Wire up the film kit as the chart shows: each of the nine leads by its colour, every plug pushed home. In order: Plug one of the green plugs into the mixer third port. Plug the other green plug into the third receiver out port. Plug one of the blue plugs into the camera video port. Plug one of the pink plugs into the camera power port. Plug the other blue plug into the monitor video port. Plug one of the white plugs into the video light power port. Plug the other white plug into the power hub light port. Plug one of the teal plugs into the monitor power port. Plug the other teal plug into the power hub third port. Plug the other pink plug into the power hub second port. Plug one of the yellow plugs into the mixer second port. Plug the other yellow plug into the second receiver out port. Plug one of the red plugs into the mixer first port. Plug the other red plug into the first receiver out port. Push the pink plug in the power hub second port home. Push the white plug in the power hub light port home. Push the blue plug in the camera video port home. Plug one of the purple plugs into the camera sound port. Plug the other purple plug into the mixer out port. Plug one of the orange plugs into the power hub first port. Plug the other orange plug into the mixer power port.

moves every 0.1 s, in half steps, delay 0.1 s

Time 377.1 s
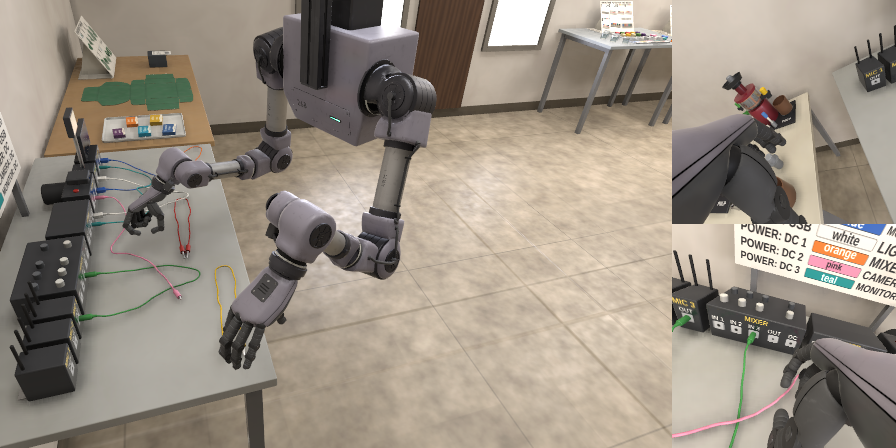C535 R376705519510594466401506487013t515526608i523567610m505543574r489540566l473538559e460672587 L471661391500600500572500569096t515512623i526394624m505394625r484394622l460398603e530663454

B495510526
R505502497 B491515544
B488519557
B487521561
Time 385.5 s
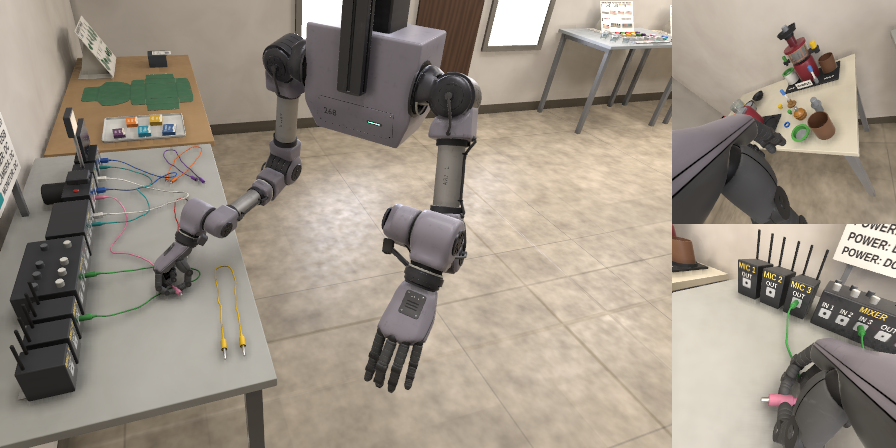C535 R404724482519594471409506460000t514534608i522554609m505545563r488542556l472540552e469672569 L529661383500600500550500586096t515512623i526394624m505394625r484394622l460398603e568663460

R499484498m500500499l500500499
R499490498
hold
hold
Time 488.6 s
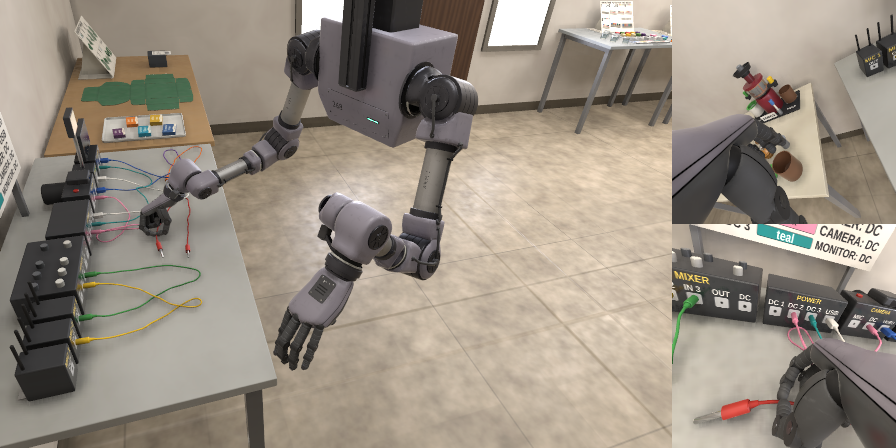C535 R372723540504594465401507508000t516538609i521550610m505544567r488541560l473539554e464666598 L494661392500600500572500569096t515512623i526394624m505394625r484394622l460398603e552663455

R498516501
R501512502
hold
hold
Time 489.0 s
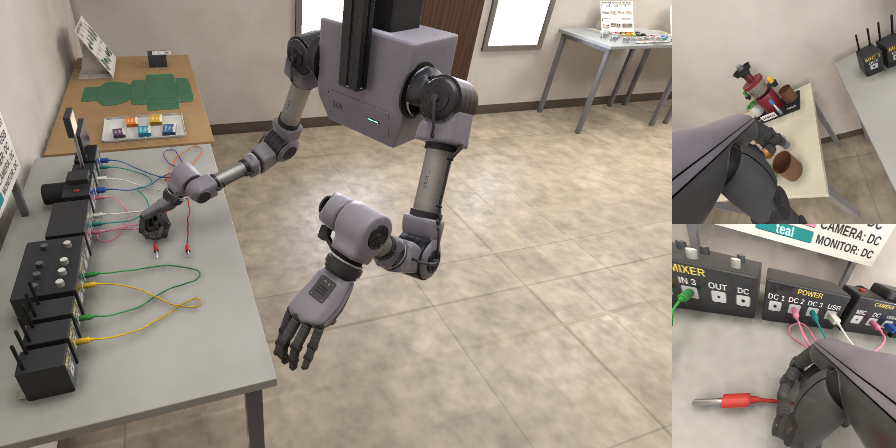C535 R372726540504594465401507508000t516538609i521550610m505544567r488541560l473539554e465667597 L494661392500600500572500569096t515512623i526394624m505394625r484394622l460398603e552663455

hold
Rt500503499i500497498m500499501l500500501
Rt500498499i501504499m500499503r500499502l500500502
Rt499491501i501512500m500500505r500499505l500499504
Rt500489500i502516500m500500506r500499505l500499504
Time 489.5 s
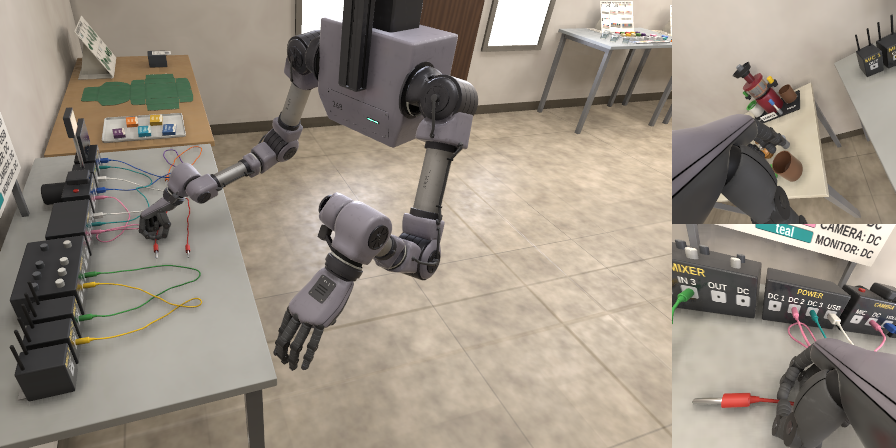C535 R372726540503594465401507508000t516537608i521552609m505543569r489541561l473538556e465667597 L494661392500600500572500569096t515512623i526394624m505394625r484394622l460398603e552663455

Rt500491500r500500504
hold
Rl500500501
hold
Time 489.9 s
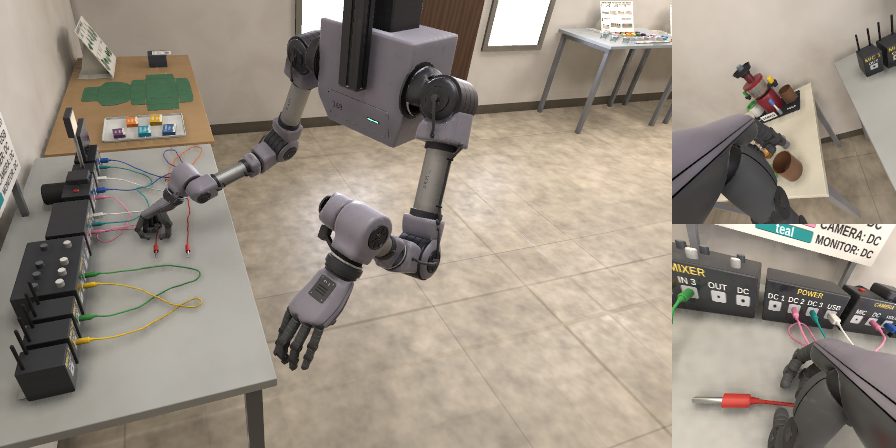C535 R372726540503594465401507508013t516527608i523567610m505543574r489540566l473538560e465667597 L494661392500600500572500569096t515512623i526394624m505394625r484394622l460398603e552663455

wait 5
R501500495
R503498489500498500500
R503498489500496500500
R503498489500496500500
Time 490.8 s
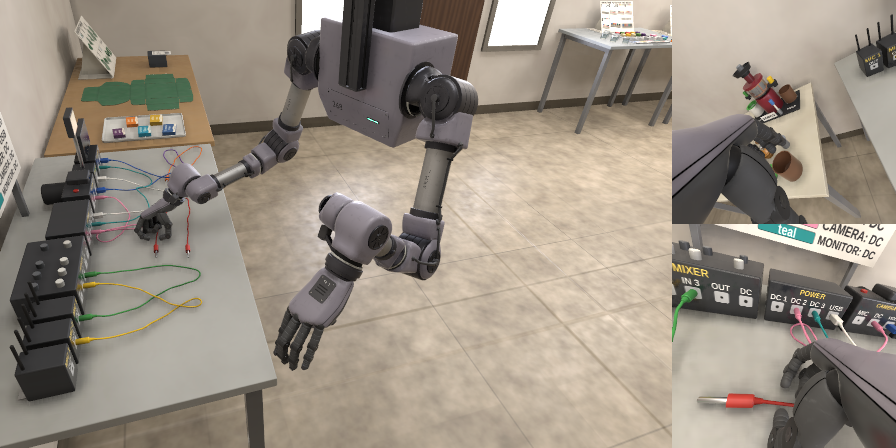C535 R372726539504594465400507507013t516527608i523567610m505543574r489540566l473538560e465667597 L494661392500600500572500569096t515512623i526394624m505394625r484394622l460398603e552663455

R503500489500496500500
R505500488
R503500489500498500500
R503500489500496500500
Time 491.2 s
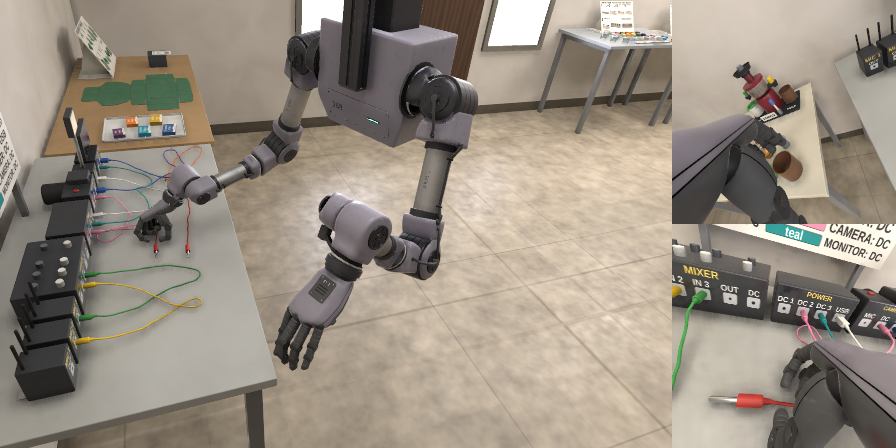C535 R373725536505594465400506504013t516527608i523567610m505543574r489540566l473538560e465667595 L494661392500600500572500569096t515512623i526394624m505394625r484394622l460398603e552663455

R505498488500496500500
R505498488500496500500
R505498488500496500500
R505498488500496500500
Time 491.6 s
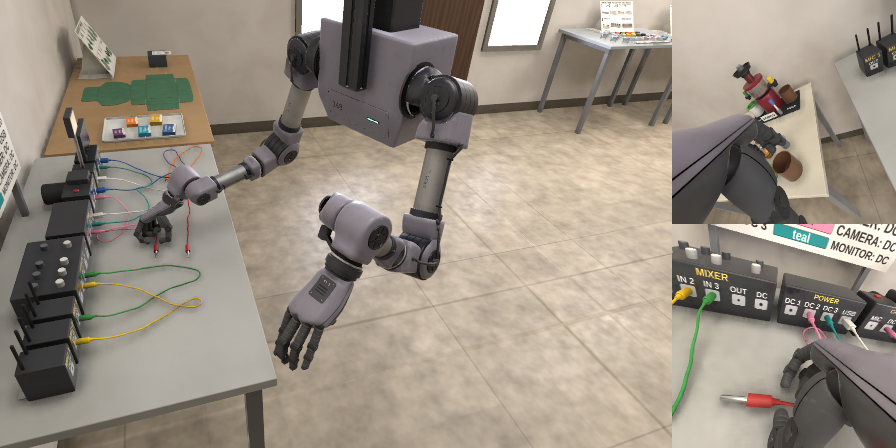C535 R374725534506594465400506501013t516527608i523567610m505543574r489540566l473538560e466668593 L494661392500600500572500569096t515512623i526394624m505394625r484394622l460398603e552663455

R505498488
R503498489500498500500
R503498489500496500500
R501498490500496500500
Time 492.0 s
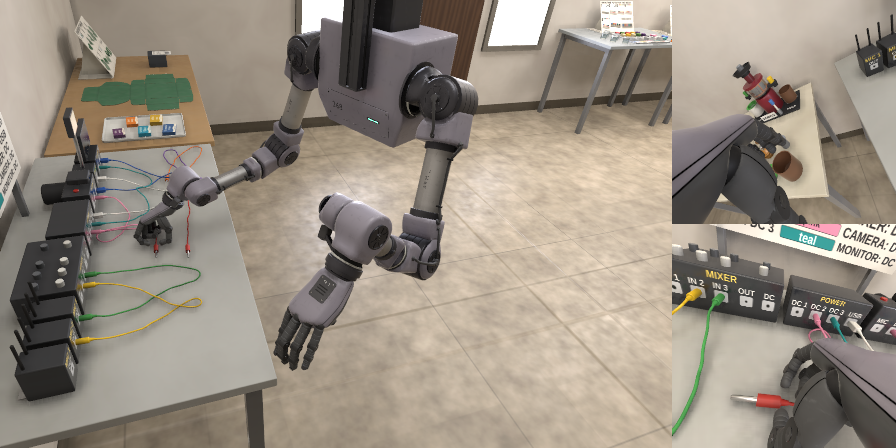C535 R375725531506594466400506499013t516527608i523567610m505543574r489540566l473538560e466668591 L494661392500600500572500569096t515512623i526394624m505394625r484394622l460398603e552663455

R502498492500496500500
R504498491500496500500
R504498491500496500500
R502500492
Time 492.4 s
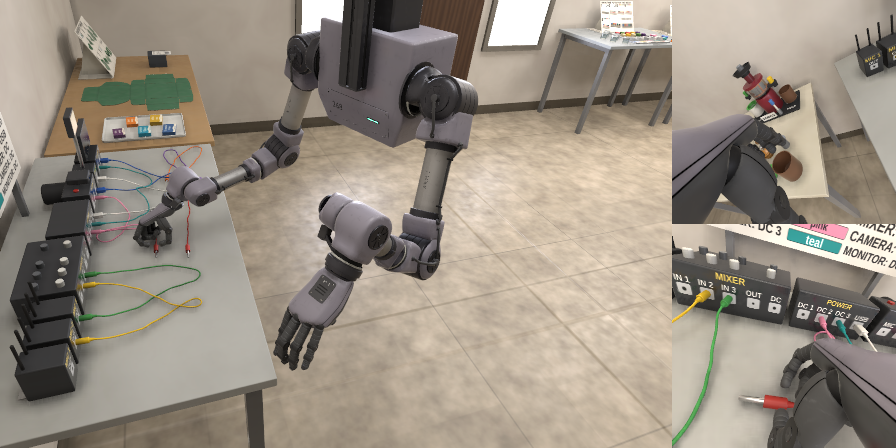C535 R376724529507594466400506496013t516527608i523567610m505543574r489540566l473538560e466669590 L494661392500600500572500569096t515512623i526394624m505394625r484394622l460398603e552663455

R501502495
R502504499
R500504500
R498504501
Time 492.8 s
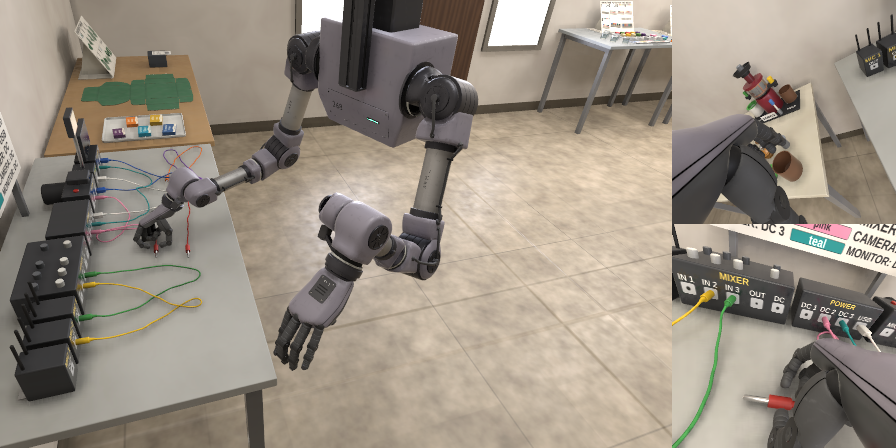C535 R376725529508594466400506496013t516527608i523567610m505543574r489540566l473538560e466669590 L494661392500600500572500569096t515512623i526394624m505394625r484394622l460398603e552663455

R497504499
R498504501
R501504502
R501506502
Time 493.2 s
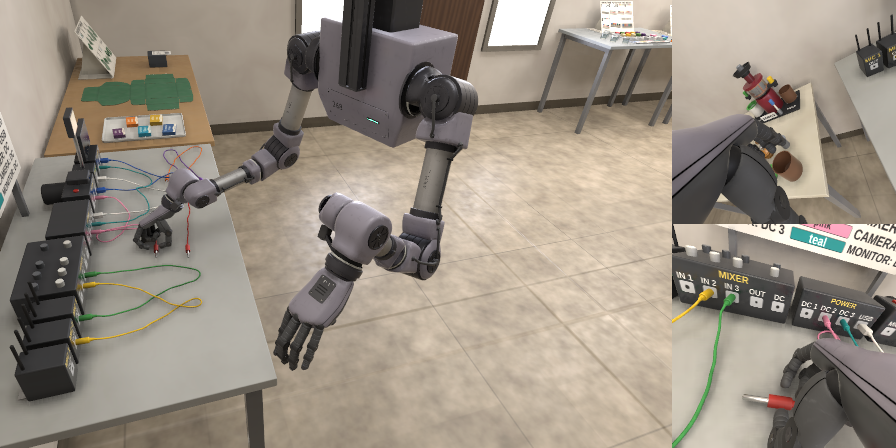C535 R376726529507594466400506496013t516527608i523567610m505543574r489540566l473538560e466669589 L494661392500600500572500569096t515512623i526394624m505394625r484394622l460398603e552663455

hold
R499502498
hold
R500502500
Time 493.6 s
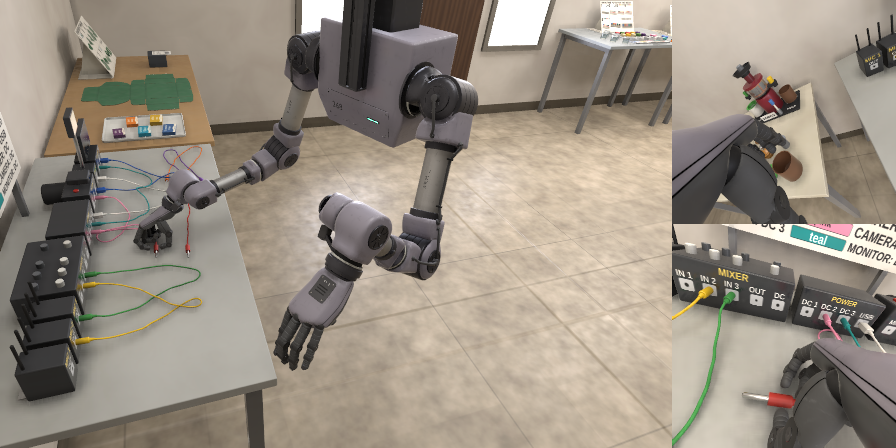C535 R376727529507594466400506496013t516527608i523567610m505543574r489540566l473538560e466669589 L494661392500600500572500569096t515512623i526394624m505394625r484394622l460398603e552663455

R500504500
R500504500
R500504500
R502506499
R500500500
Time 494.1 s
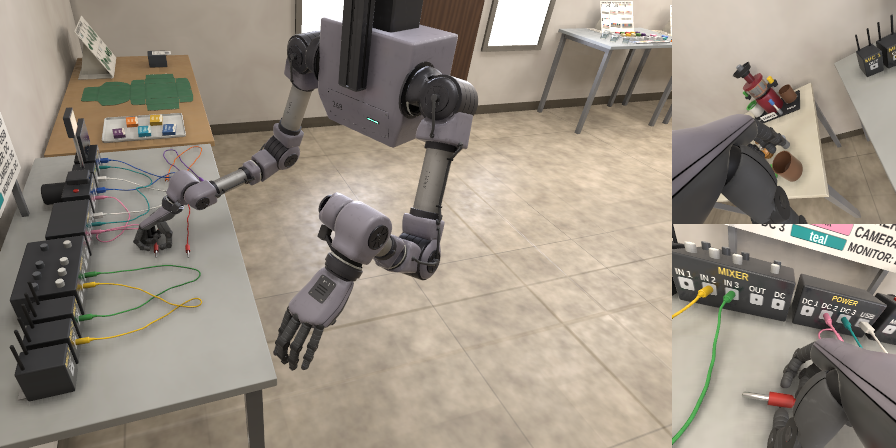C535 R376727529507594466400506496013t516527608i523566609m505543574r489540566l473538560e466669589 L494661392500600500572500569096t515512623i526394624m505394625r484394622l460398603e552663455

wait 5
Rt500502500i500499500
Rt500506500i500495500
R502502499
Rt500503500i500495500
